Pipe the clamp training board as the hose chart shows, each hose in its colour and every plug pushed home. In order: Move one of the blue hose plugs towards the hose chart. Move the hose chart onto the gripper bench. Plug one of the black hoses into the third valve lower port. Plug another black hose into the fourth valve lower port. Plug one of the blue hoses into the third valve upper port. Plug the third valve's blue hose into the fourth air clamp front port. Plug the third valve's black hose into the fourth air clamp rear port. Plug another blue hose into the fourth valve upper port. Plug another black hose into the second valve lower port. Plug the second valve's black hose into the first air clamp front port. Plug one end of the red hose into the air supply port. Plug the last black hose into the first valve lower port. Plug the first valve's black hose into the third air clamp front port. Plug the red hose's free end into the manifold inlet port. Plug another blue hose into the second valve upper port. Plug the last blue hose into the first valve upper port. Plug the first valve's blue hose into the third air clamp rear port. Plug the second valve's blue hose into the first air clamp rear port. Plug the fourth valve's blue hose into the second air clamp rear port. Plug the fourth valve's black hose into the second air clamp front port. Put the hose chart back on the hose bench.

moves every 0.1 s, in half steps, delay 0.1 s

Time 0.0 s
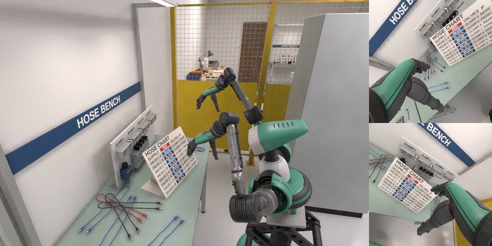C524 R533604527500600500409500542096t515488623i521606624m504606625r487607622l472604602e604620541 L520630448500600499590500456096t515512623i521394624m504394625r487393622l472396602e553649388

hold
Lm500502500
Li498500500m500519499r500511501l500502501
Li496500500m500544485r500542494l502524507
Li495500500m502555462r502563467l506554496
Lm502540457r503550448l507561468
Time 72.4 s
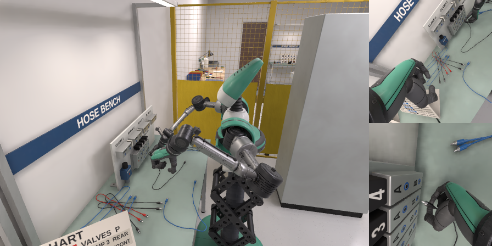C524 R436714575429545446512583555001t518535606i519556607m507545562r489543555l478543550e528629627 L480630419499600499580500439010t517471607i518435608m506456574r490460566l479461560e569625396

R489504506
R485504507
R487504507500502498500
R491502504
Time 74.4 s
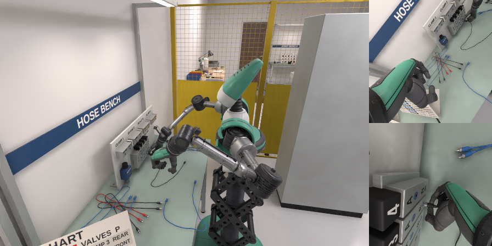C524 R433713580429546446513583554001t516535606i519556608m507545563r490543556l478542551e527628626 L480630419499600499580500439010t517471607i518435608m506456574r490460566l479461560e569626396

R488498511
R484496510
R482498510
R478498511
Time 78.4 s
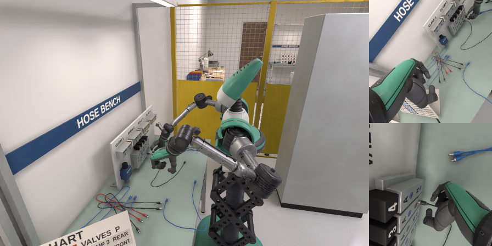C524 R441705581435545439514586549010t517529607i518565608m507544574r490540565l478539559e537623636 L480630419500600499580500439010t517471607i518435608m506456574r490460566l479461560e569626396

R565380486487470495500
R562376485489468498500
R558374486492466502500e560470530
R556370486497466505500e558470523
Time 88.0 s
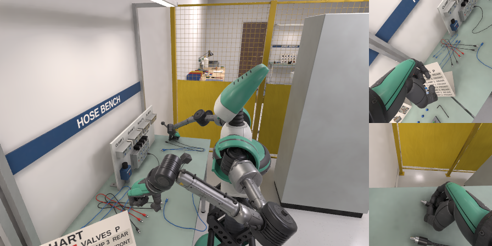C524 R472727664472593525565499576001t518534604i519557606m507544568r490540560l479540554e530644589 L470630373499600499579500439010t517471607i518435608m506456574r490460566l479461560e558626351

R491504504500508500500
Rt500497501i500501502m500500501r500501502l500500502
Ri499506501m499499508r500500505l500500504
Rt500500501i499507501r500499506l500499505
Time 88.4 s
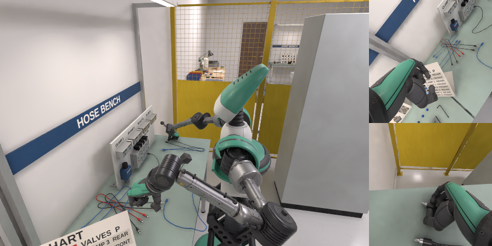C524 R470727665473593526568499574007t518529605i518560607m507543569r490541561l479540555e527648585 L470630373499600499579500439010t517471607i518435608m506456574r490460566l479461560e558626351

R500500502t500500501i499508500r500500504l500499504
Rt500499502i499506501r500500502
Rr500500502
Ri500499500
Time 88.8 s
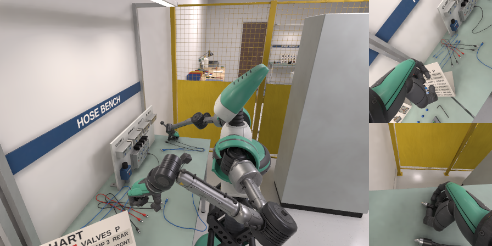C524 R470727665473593526568499574011t518529606i517568608m506543574r490541565l478539559e527647585 L470630373499600499579500439010t517471607i518435608m506456574r490460566l479461560e558626351

Ri500498500
Rt500502499i500498499
Rt500504498i500496498m500500497r500500497l501501498
R498504498t500505498i501496498l501501497
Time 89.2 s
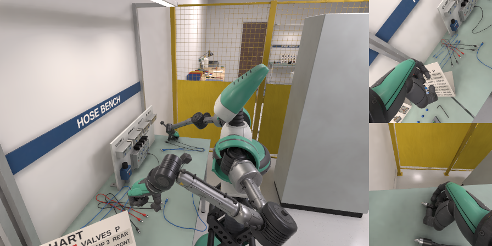C524 R470727665473593526568499574008t518531606i517566607m506543573r490540565l479539559e527647585 L470630373499600499579500439010t517471607i518435608m506456574r490460566l479461560e558626351

Rt500504499m501500497r500500497
R497502497t501508497i501493497m501500497r500500497l500500498
R500500500500502500500t501514494i502488494m500500497r500500497l500500498
R500500500t502516492i503485493m500500497r500500497l500500498
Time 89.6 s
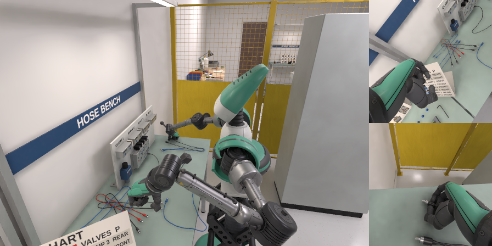C524 R470728664473593526568499573000t518537604i518560605m507543569r490540561l479540555e526648584 L470630373499600499579500439010t517471607i518435608m506456574r490460566l479461560e558626351

Rt501510495i502490496m500500497r500500497l501501498
Rt500507497i501492497m500500497l501501498
Rt500504498i501495498m500500497r500501497l500501498
R500496500m500500497l500500498
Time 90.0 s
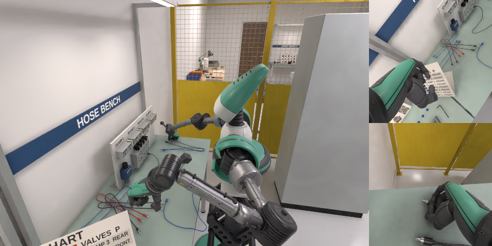C524 R470728664473593526568499573000t518538604i518560606m506543565r490541558l479541553e526648583 L470630373499600499579500439010t517471607i518435608m506456574r490460566l479461560e558626351

R498488500t500505498i501493498m500501498l500501498
R498472502t500506497r499501499l500501499
R500454502
R502442502t501508497i502492497m500501499r499501499
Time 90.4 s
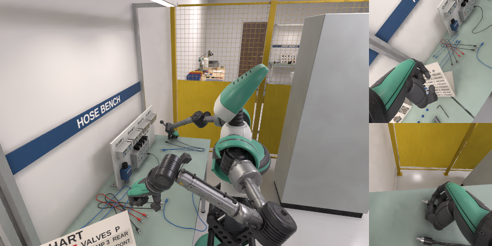C524 R470723665473593526568499573000t518538605i518560607m507544563r490542556l478542551e529643588 L469630373500600499579500439010t517471607i518435608m506456574r490460566l479461560e558626351

R502434500
R502444500t501509496i501491496r500501499
R500470500t501509495
Rt501511494i501490494
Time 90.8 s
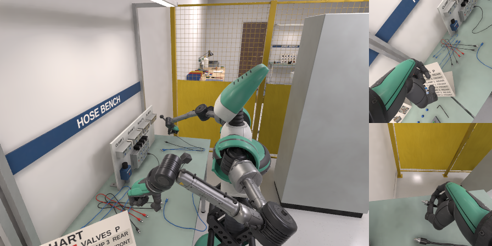C524 R470712665473593526568499573000t518538606i518559607m506545562r490543556l478542551e533635593 L470630373499600499579500439010t517471607i518435608m506456574r490460566l479461560e558626351

Rt501508496i502493496
hold
hold
hold
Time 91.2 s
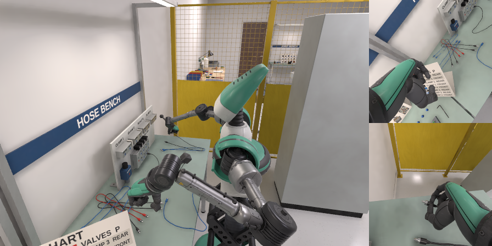C524 R470712665473593526568499573000t518538606i519559607m506545562r490543556l478542551e533635593 L469630373500600499579500439010t517471607i518435608m506456574r490460566l479461560e558626351

hold
hold
hold
hold
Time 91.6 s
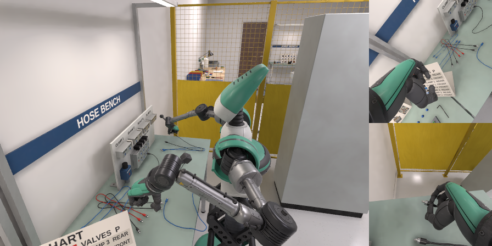C524 R470712665473593526568499573000t518538606i519559607m506545562r490543556l478542551e533635593 L470630373499600499579500439010t517471607i518435608m506456574r490460566l479461560e558626351

hold
R501480496498498500500
R502458491
R508434480496494499500
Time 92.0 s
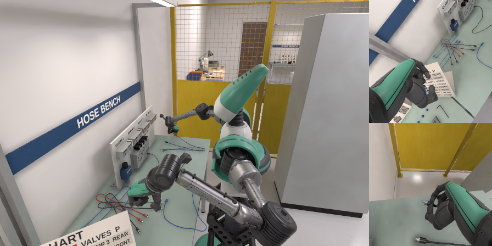C524 R470709664473593525568500574000t518538606i519559607m506545562r490543556l478542551e536632595 L469630373500600499579500439010t517471607i518435608m506456574r490460566l479461560e558626351

R513418463496490499500t502509495i501491495
R521402442497488503500t502511494i501490494
R527394427500486508500t502513492i502488492
R532394418504484511500t502515491i502486491
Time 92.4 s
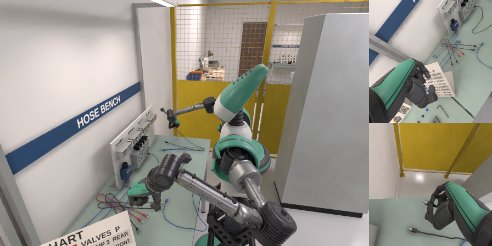C524 R474690653469593521561502579000t518538606i520559607m506545562r490543556l478542551e553622602 L469630373500600499579500439010t517471607i518435608m506456574r490460566l479461560e558626351

R530398412507484515500t502517490i501484490
R530402408512486520500t503519487i500483488
R531404405516486525500
R533408403521486530500t503519487i502482488
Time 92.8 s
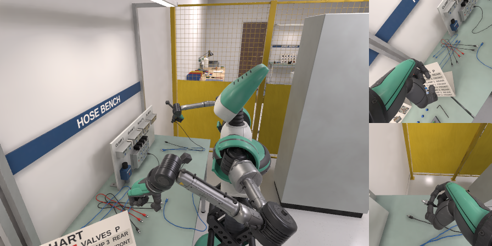C524 R479669635454585525552503585000t518539605i518559607m506545562r490543556l478542551e573622605 L470630373500600499579500439010t517471607i518435608m506456574r490460566l479461560e558626351

R532414401524488534500t503519488
R524436403524488534500
R509468408514488528500
R484520426489482506500
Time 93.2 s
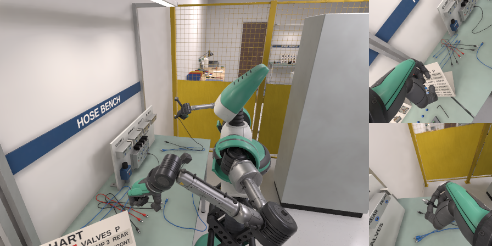C524 R484655615434569532544501590000t518539605i518559607m506545562r490543556l478542551e584626604 L470630373499600499579500439010t517471607i518435608m506456574r490460566l479461560e558626351

R460564445467474489500
R444592457455472483500
R440602460452474486500
R438608458451478490500
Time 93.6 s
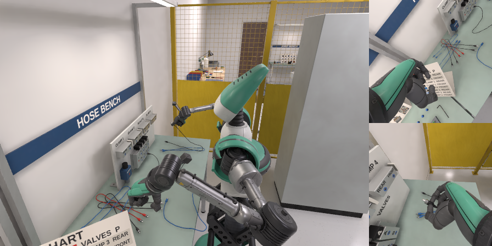C524 R474672604438578501529522593000t518539605i518560607m506545562r490543556l478542551e577624605 L469630373499600499579500439010t517471607i518435608m506456574r490460566l479461560e558626351

R434612457450480496500e443488502
R431614455449486501500e435486502 Le498500502
R429612456446490505500
R425610463445498510500
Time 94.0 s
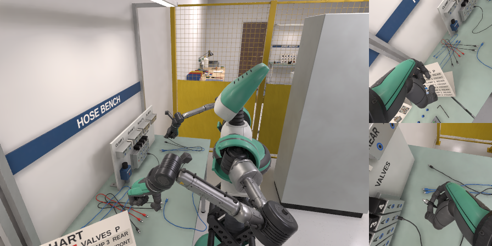C524 R460694593440573467520554582000t519539605i518559607m506545562r490543556l478542551e564622604 L470631373500600499579500439010t517471607i518435608m506456574r490460566l479461560e558626351

R422600468444502514500
R430582478450508515500
R442562488458512515500
R451540498473510510500
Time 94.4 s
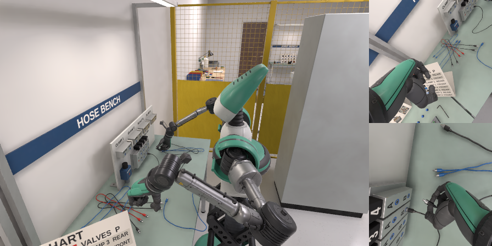C524 R445711587432551448516580557000t519539605i518559607m506545562r490543556l478542551e550627602 L469630373499600499579500439010t517471607i518435608m506456574r490460566l479461560e558626351

R458526503485506507500
R472512502
R490506502498502500500
Rt501514492i503485491
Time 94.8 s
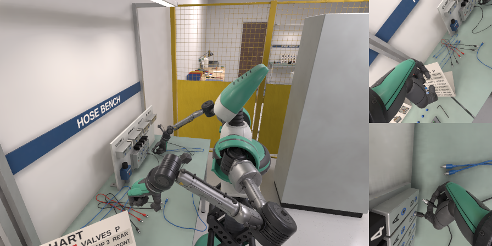C524 R439714587429546446515584551000t519539605i518560607m506545562r490543556l478542551e545631599 L469630373499600499579500439010t517471607i518435608m506456574r490460566l479461560e558626351

Rt501510495i502488494m500501499r500501499l500501499
Rt501507496i502491495
hold
Ri502491495m500500501l500499500
